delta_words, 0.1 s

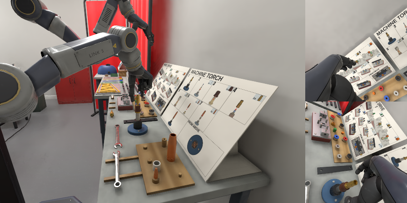R -55 168 570, 0 100 0, 42 0 91, 39, tips 16 9 125, 15 83 126, 6 44 74, -10 40 66, -21 39 60. L -64 -53 818, 0 100 0, -97 0 -23, 96, tips 15 12 123, 21 -106 124, 4 -106 125, -13 -107 122, -28 -104 102. Base. Camera 328, 1 32 95, 100 -4 0

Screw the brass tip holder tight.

R down 3 away 1 close 6t500503500i500495500m500500500r500500500l500500500 L right 0 tipaway 0 B500500500
